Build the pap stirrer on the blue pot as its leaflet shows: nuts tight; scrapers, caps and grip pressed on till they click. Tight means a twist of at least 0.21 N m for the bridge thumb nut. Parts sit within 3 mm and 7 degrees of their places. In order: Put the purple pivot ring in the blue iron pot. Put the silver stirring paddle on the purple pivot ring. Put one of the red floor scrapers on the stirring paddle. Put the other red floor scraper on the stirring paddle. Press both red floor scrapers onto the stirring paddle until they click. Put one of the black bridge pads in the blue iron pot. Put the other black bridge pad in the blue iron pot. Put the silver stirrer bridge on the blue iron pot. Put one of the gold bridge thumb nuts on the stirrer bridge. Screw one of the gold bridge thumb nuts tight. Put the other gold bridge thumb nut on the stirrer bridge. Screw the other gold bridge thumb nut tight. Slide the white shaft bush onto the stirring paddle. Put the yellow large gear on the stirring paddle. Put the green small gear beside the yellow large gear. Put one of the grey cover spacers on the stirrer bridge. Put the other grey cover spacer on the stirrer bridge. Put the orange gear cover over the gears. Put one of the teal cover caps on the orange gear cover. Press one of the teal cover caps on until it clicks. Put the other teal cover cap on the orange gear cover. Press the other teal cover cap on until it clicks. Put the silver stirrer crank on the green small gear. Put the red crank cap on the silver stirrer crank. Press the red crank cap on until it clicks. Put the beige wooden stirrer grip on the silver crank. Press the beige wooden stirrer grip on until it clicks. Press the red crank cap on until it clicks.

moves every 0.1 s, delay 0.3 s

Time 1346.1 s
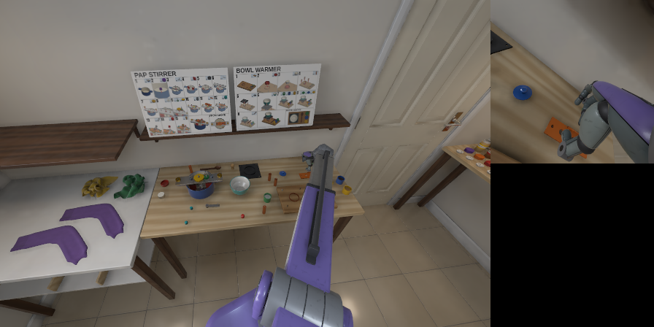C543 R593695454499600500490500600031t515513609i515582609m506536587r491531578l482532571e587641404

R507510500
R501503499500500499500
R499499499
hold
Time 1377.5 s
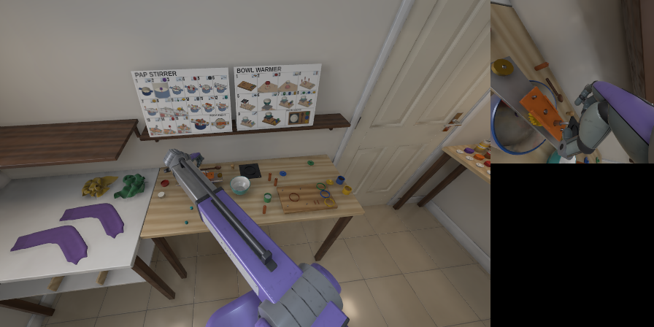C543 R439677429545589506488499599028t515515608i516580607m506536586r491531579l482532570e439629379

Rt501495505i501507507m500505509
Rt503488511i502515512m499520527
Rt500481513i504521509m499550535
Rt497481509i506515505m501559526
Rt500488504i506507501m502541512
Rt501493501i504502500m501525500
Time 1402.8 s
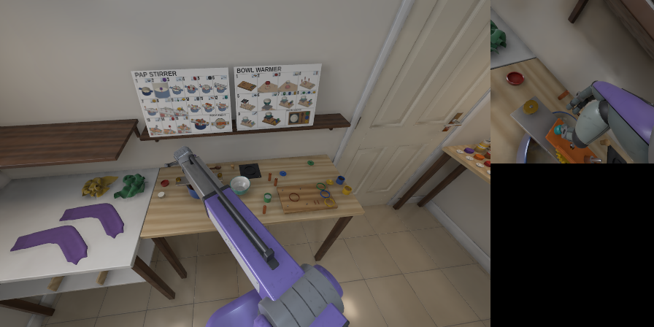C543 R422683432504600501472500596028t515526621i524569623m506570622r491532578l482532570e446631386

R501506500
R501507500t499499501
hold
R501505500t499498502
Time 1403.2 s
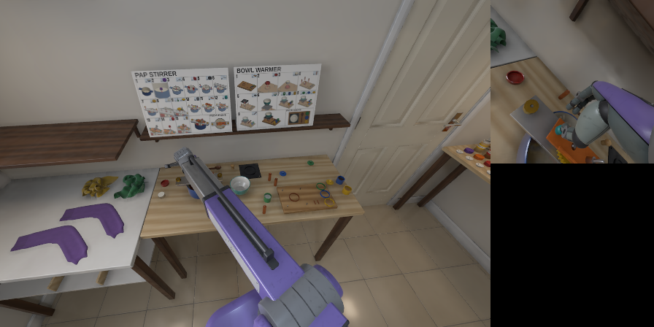C543 R422685433504600501472500596027t516527621i524569623m506570622r491532578l482532570e445632386

R501500500
R501493500t499497503
R501487500t500496502
R502484500t500499500
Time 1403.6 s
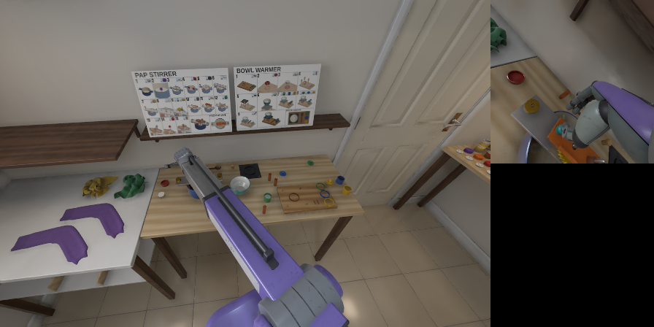C543 R422685433504600501472500596027t515528621i524569623m506570622r491532578l482532570e445632387

R502489500t501501499
hold
hold
R501499499
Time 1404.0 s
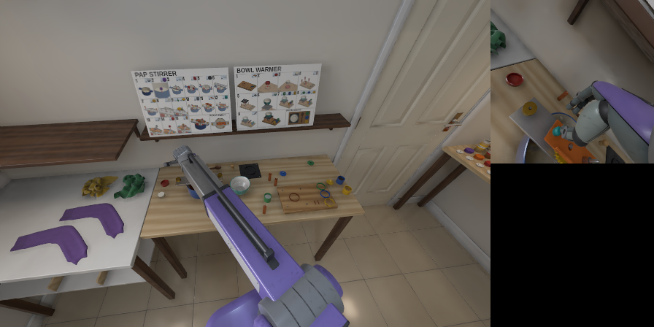C543 R422681432504600501472500596030t514525623i524569623m506570622r491532578l482532570e446629386

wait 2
R507499492t500498500i500502500m500502501
R513500483500499500500
R521502472500498500500m500501500
R526503466500497500500
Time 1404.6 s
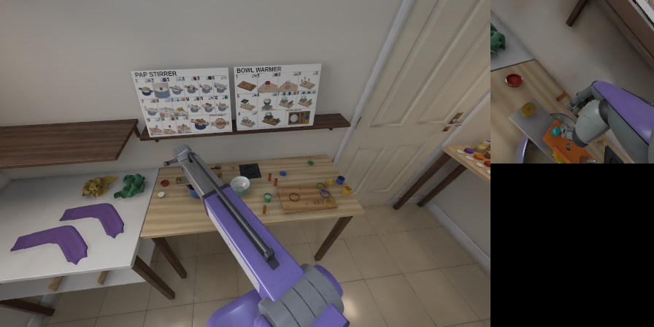C543 R422680433504600501472500596028t515526622i524569623m506570622r491532578l482532570e446628386

R529506462500497500500
R528511462500497500500
R527518463499497500500
R524523466499497500500
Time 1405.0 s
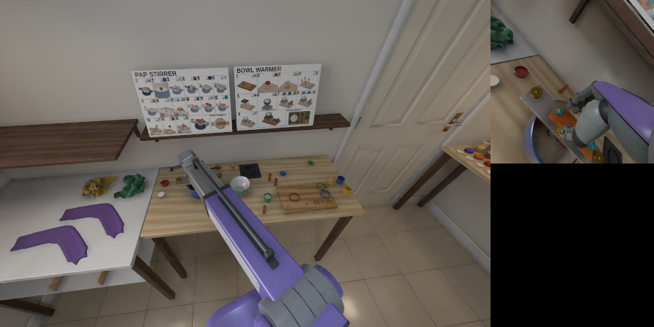C543 R430681422504600502469500595032t515524622i524571623m506571623r491532578l482532570e454629376

R522526470
R520526473500498500500
R516520479
R511514485499499500500
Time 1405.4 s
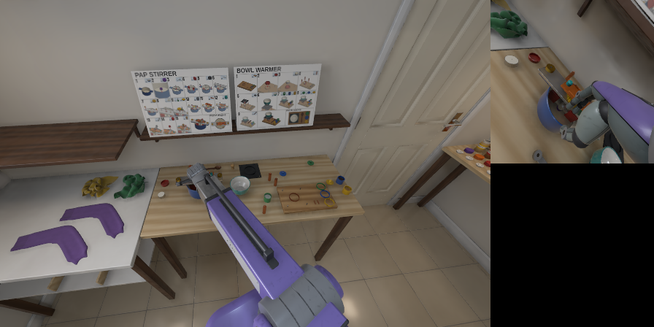C543 R440688407504600502465500594032t515524622i524571623m506571623r491532578l482532570e465635361

R506507493499499500500
R503502498
hold
hold
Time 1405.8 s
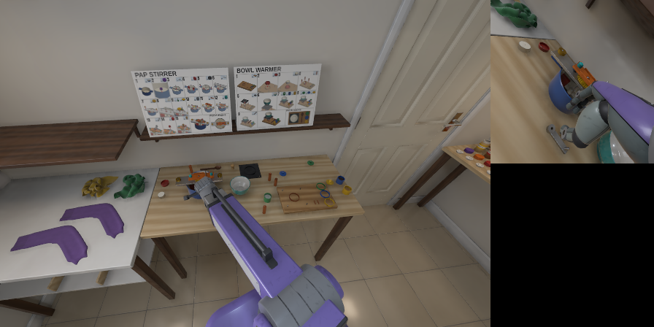C543 R447697398504600502463500593032t515524622i524571623m506571623r491532578l482532570e472642352

R501507499500501500500
R502517499500502500500
R502525499500502501500
R502528499500502501500
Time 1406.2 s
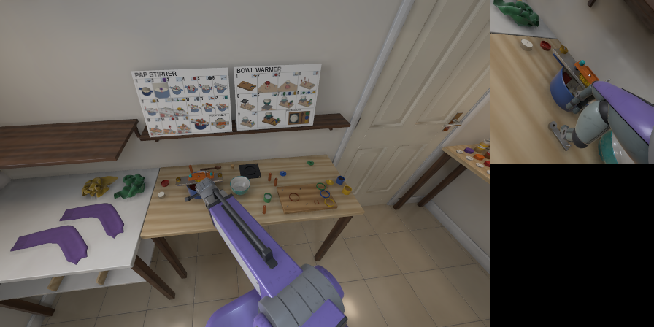C543 R447698398504600502462500593032t515524622i524571623m506571623r491532578l482532570e473642352

R501527499
R501524500
R501518500
R501512499
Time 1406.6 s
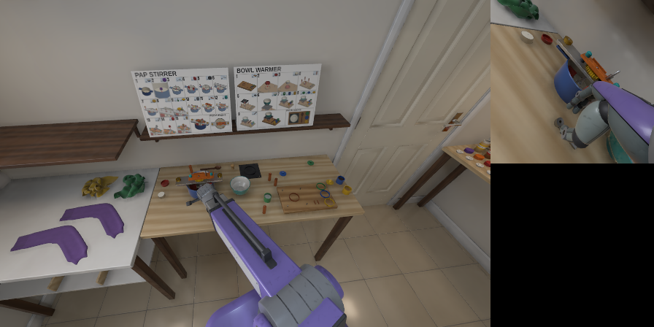C543 R448708397503600501465500594032t515524622i524571623m506571623r491532578l482532570e473650352

R501505499
hold
hold
R501501501500498500500t500502500i500498500m500499500
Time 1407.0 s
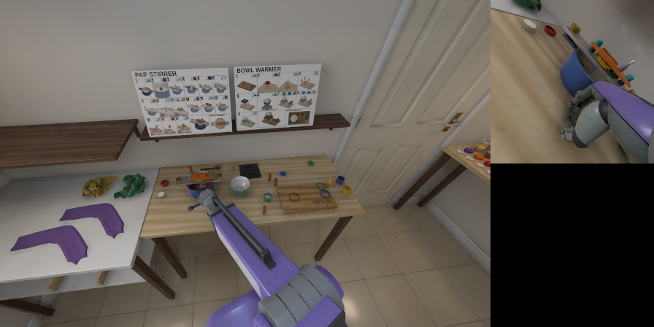C543 R448716397503600501465500594032t515524622i524571623m506571623r491532578l482532570e472657352

R501501502500496500500t500506500i500494500m500495500
Rt500509500i500491500m500492500
R501501502500498500500t500512500i500494500m500490500
Rt500506499i500494499m500496500
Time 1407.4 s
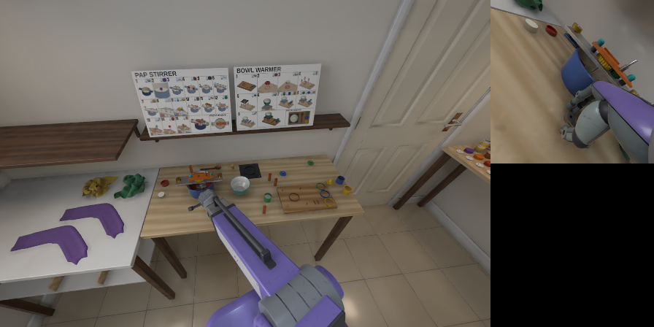C543 R448716397503600501464500593031t515524622i524570623m506570623r491532578l482532570e472657353

Rt500506499i500496499m500496500
Rt500503499i499499500m500499500
Rt501512496i499496499m500495498r500499497l501500498
Rt502520492i498492498m499492496r500499496l502499496
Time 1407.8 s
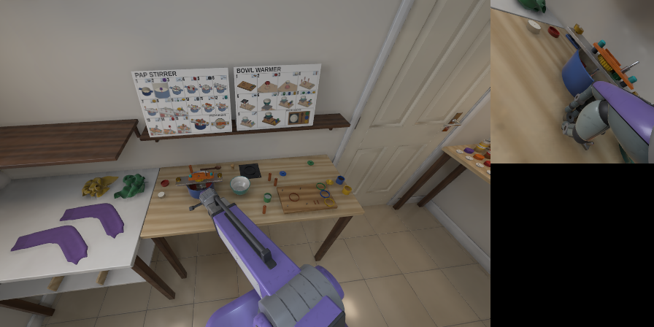C543 R448716398503600501461501592015t515532622i524561623m506562623r491532578l482532570e473657354

R501500500t503523490i498489497m499489495r500499496
R501497500i498489497r500499496l502500496
R501493500i498488496m500489495r500499496l502500496
R501487500t502520492r500499496
R501482500r500499496l501499496
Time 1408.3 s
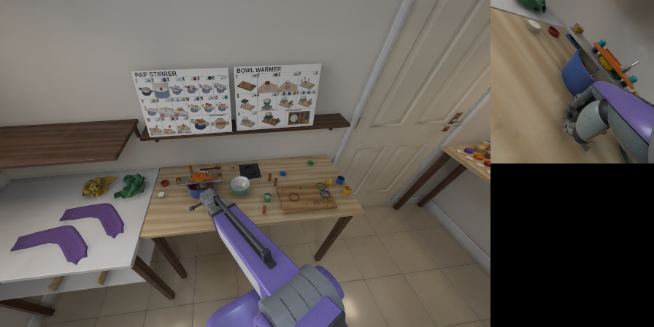C543 R448716398503600501461500592010t516535621i523560622m506560622r492531575l483531567e473657353

R501479500
R501480499i498489497r500499496l500500497
R501487499
Rt501520491r500499496l500500498
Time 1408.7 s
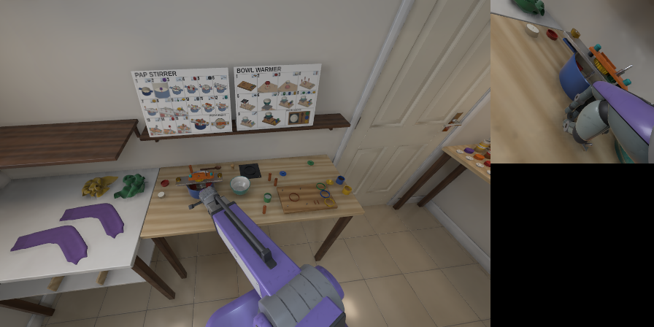C543 R448712398503600501461500592009t516535621i523559622m506559622r492530571l484531562e473653353

Rr500500496l500500498
Rt501518492i498491497m499491496r500500496
R501497500t502517493i499492497m499492496
R501488500t502516494r500500497
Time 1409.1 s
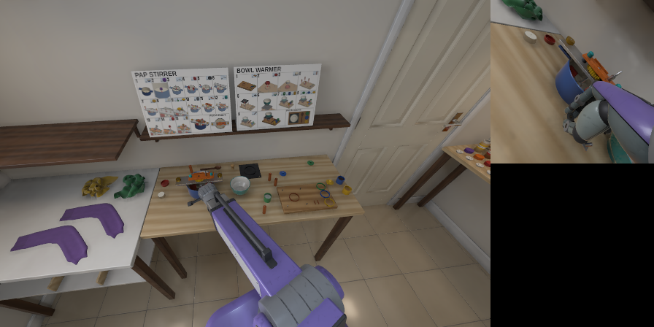C543 R448707398503600501461500592009t515535621i523559622m506559622r492529568l483531559e473649353

R501476501500501500500i499492498m500492497
R501468504500506500500i498493498
R500467508501511499500t501515494i498494498m500493497
R499475512501515499500t501514495
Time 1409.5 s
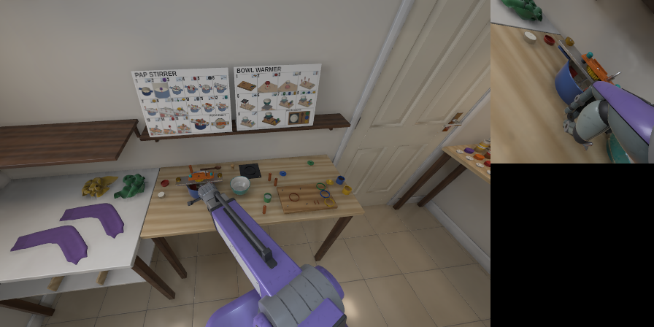C543 R448705398503600501461500592009t515535621i524559622m506559622r492529565l483531557e474648353

R499482514501517499500
R498486515501518499500
R498486515501519499500
R499486515501520499500
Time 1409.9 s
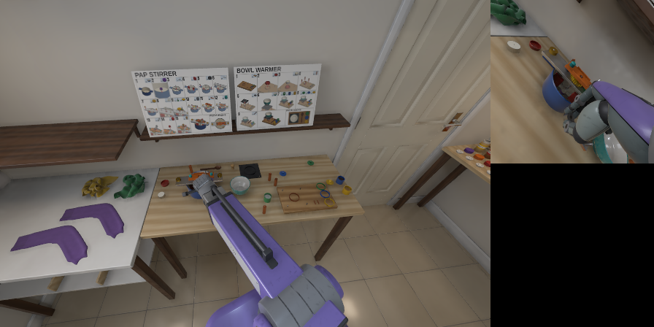C543 R448693401504600501474500597010t514535621i523559622m506560622r492529564l483531557e470638354

R499486514501519499500
R499486514501519499500
R499487515501519498500
R499486515500519498500
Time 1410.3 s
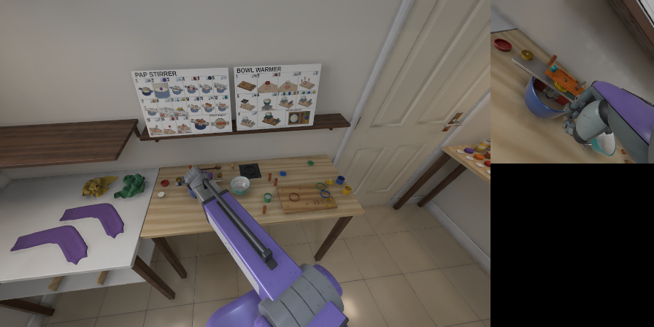C543 R447687407505600501502499600010t514534622i523558622m506559622r492529564l483531557e462634359

R499485515500519499500
R499486515500518499500
R499487515500518499500
R499489515500519498500
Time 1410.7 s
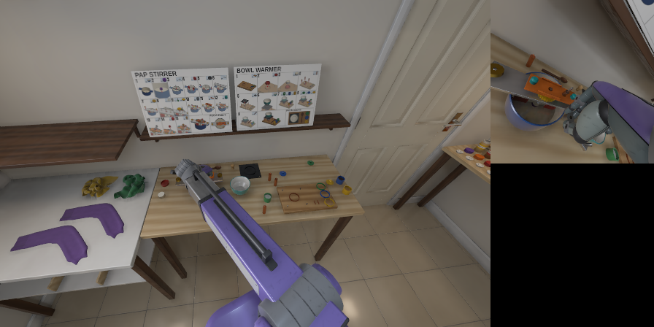C543 R446682413507600500529498596010t514534622i523558622m506559622r492529564l483531557e453630366

R499492515500519498500
R499494515500519499500
R500494515500518499500
R500495515500518499500
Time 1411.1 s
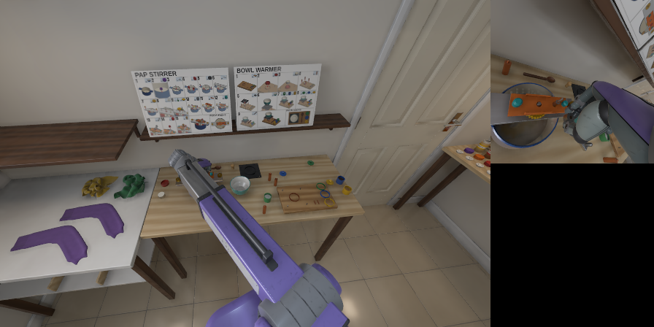C543 R445677419508600498554497584010t514534622i523558622m506559622r492529564l483531557e445626375

R499495515500519499500
R499496514499519499500
R499497513499517499500
R500502509500512499500
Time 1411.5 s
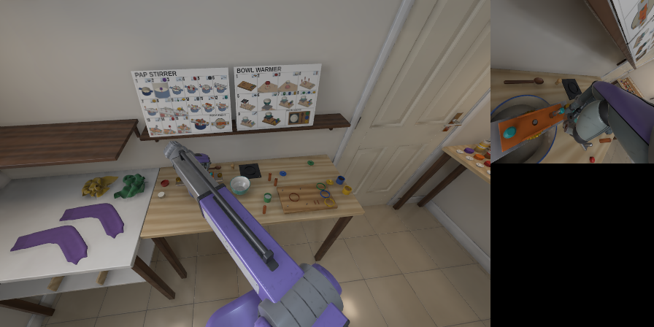C543 R444675426509600496575496566010t514534622i523558622m506559622r492529564l483531557e437624387

R501507506500508499500
R502506502
hold
hold
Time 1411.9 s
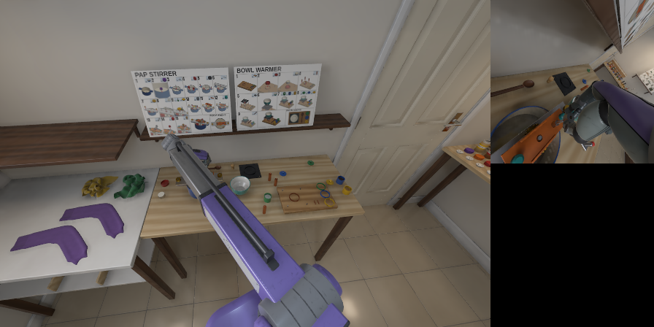C543 R443674431509599493588496547010t514534622i523558622m506559622r492529564l483531557e432624398

hold
R501500497499499499500
R501501495
R501501496499499499500
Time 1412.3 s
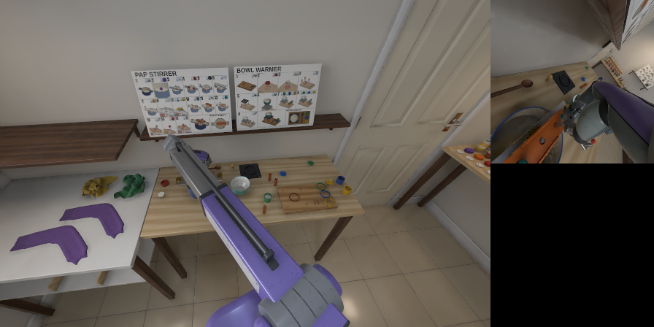C543 R444676431509599492590495544010t514534622i523558622m506559622r492529564l483531557e431626400

hold
hold
hold
R502499499500501500500
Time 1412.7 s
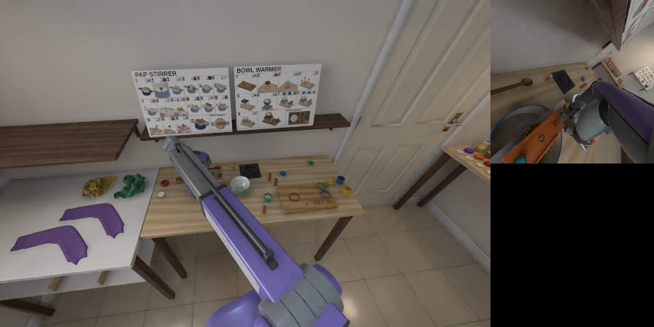C543 R444677430511599491589494545010t514534622i523558622m506559622r492529564l483531557e431627399

R502499499500501499500
R502500499
hold
R501501499
R501503499
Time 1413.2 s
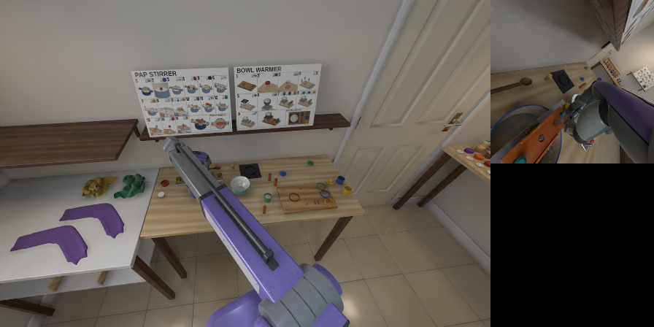C543 R444677430512599491589493544010t514534622i523558622m506559622r492529564l483531557e430627399

R502504499
R502504500
hold
hold
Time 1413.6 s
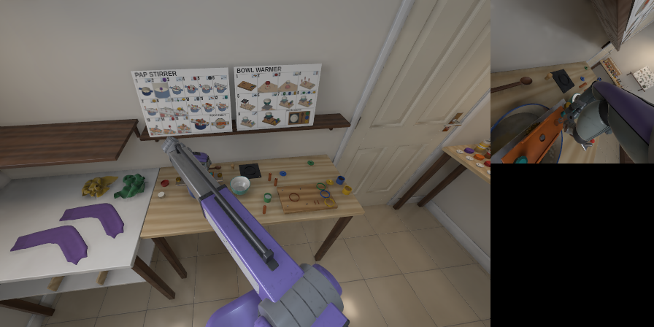C543 R444679430512599491589493544010t514534622i523558622m506559622r492529564l483531557e430628399

hold
R501505499
R500511500
R500509500
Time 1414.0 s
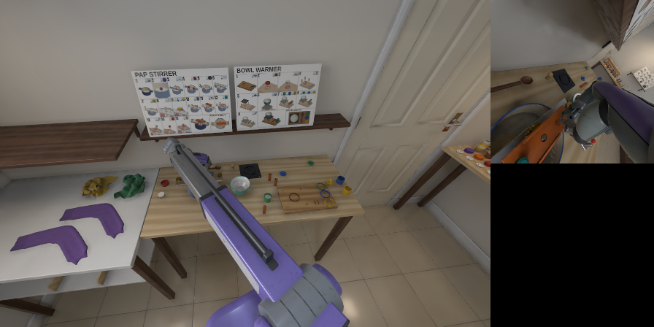C543 R444680430512599491589493544010t514534622i523558622m506559622r492529564l483531557e430629399

hold
hold
hold
Rt501508497i500497499m500497498r500500499
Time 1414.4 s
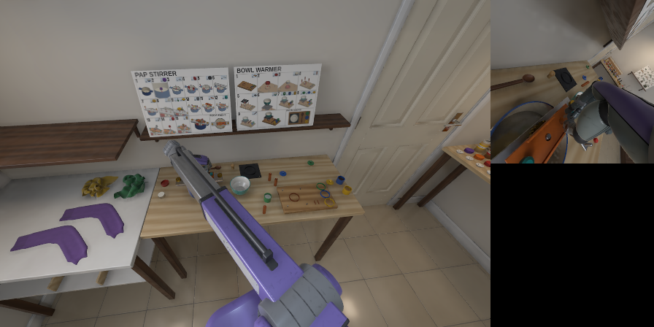C543 R444683430512599491589493544010t514534622i523558622m506559622r492529564l483531557e430632399

Rt500499500i500501500m500499500r500500501
Rm500501500r499500500
Rr500500499
Rt500499500i500501500m500501500r500500499
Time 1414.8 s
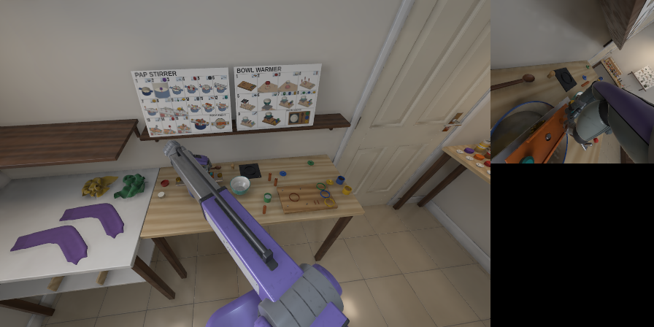C543 R444683430512599491589493544010t514534622i524559622m506560622r492529564l483531557e430633399

Rm500501500
Rt500495500i500505501m500505500r500500501
Rt501494500i500509501m500509500r499501506l500499505
Ri500507500l500501508
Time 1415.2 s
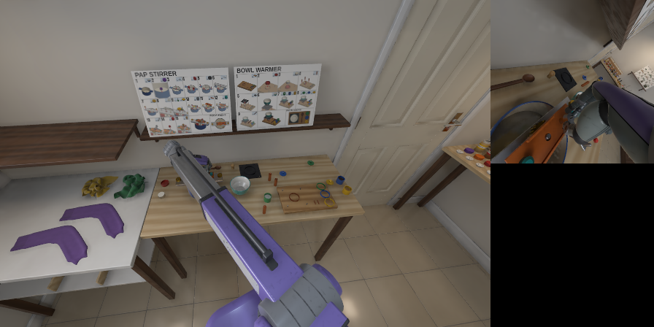C543 R444683430512599491589493544014t514532622i523560622m506561623r492528565l483530557e430633399

Ri500504500m501504500l500501506
Rm501500500r500501503l500502509
Rr500501503
R502496499m500499500r500501503l500501506
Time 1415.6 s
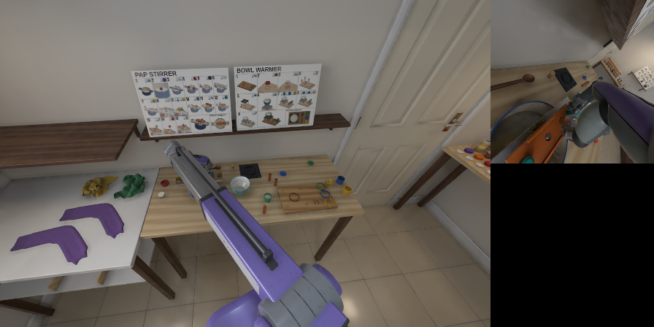C543 R444683430512599491589493544028t515526622i523568623m506570623r492529571l483530562e430633399

R502489499r500501503l500501502
R502485499r500501503l500501502
R501484500l500501502
R501488500
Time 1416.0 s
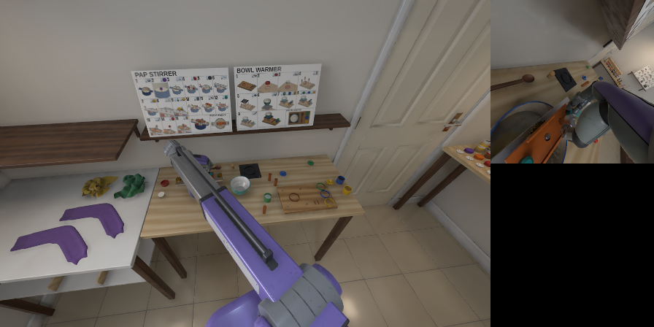C543 R444682430512599491589493544028t515526622i524569623m507569623r492531576l482531569e430632399

hold
hold
hold
R509497492500503501500t500499500i500502500m500502500
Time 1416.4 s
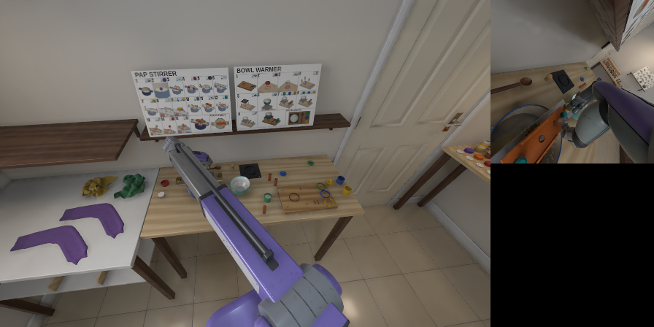C543 R444677430512599491589493544028t515526622i524569623m506569623r492532578l482532570e430627399

R519496483501505502500
R529496474501507502500m500501500
R535498468501509502500
R538503465501511502500
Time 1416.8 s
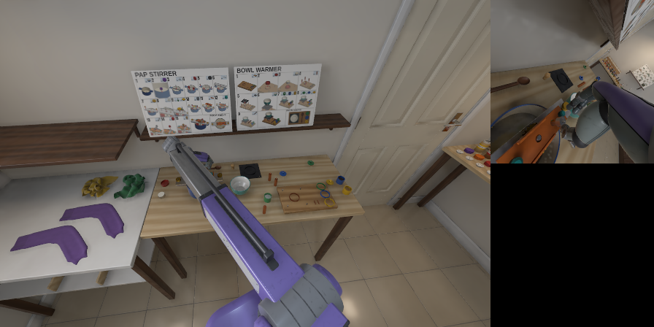C543 R446677428511599491591494542030t515525622i524570623m506570623r492532578l482532570e431627399

R539509464501511501500
R539515465501511501500
R538519465501511501500
R537520466501510502500
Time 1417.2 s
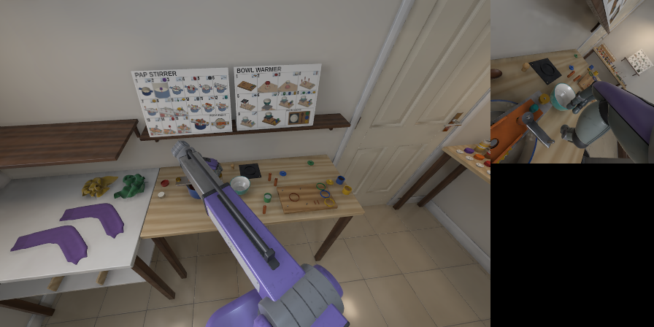C543 R460677415506599492596496529031t515525622i524571623m506570623r492532578l482532570e444626389

R538520466501510502500
R537520466501510501500
R536520467501510501500
R536520468501510501500
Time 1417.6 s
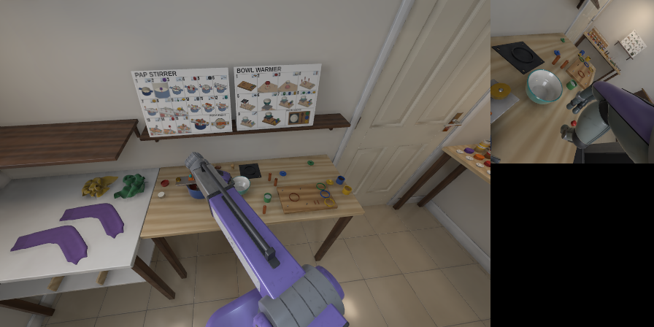C543 R475686401503600494599498515031t515525622i524571623m506570623r492532578l482532570e459632377

R533518470501510501500
R526514476501508500500
R518510483500505500500
R509505492
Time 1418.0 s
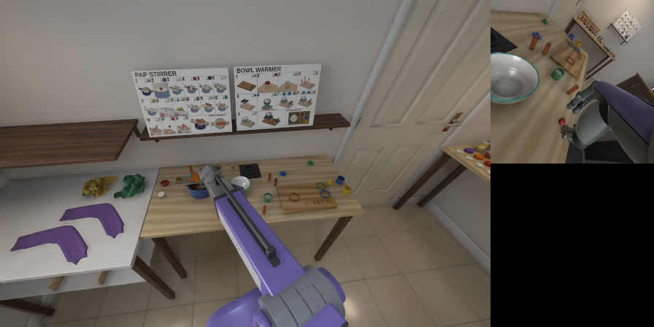C543 R490694387500600496600500500031t515525622i524571623m506570623r492532578l482532570e473639366

R504502497500501500500
R501500500
hold
hold
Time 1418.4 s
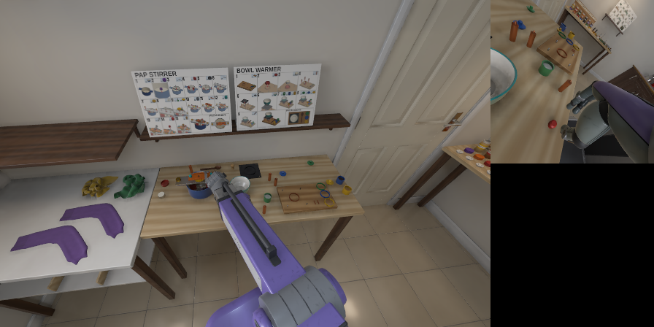C543 R496698381499600496600501494031t515525622i524571623m506570623r492532578l482532570e480642360

hold
hold
R500499500
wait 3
R501513500
R501526500
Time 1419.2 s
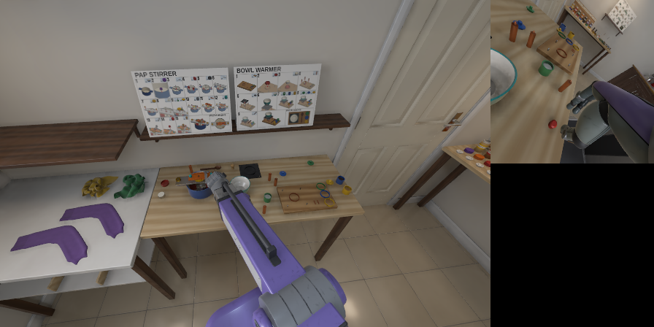C543 R496698382499600497600501493031t515525622i524571623m506570623r492532578l482532570e480642360

R501535500
R501535499
R501528499
R501518499
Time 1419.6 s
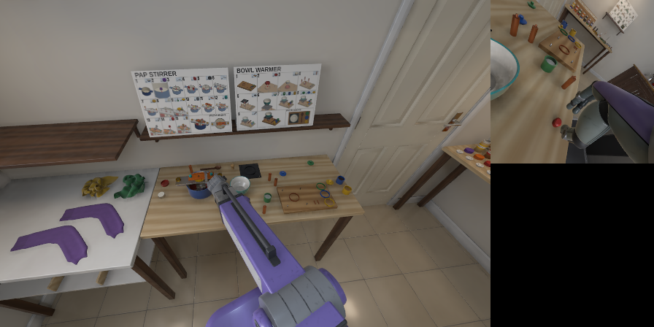C543 R496705382499600497600500493031t515525622i524571623m506570623r492532578l482532570e480647360

R501508500
hold
R500500500
hold
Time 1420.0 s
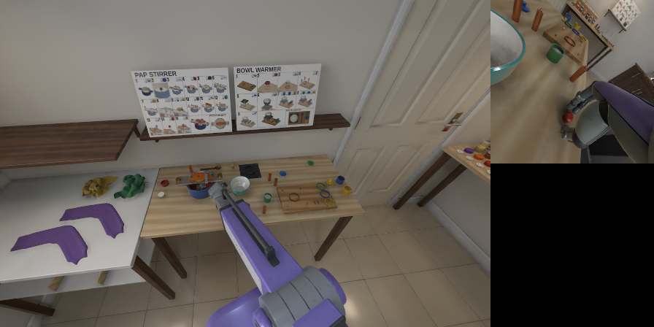C543 R496716381499600497600500493031t515525622i524571623m506570623r492532578l482532570e480657361

Rt500501500i500497500m500499500
Rt500504500i500493500m500496500
Rm500496500
Rt500504500i500493499m500496500
Rt500504500i500493499m500496500
Rt500504500m500496500
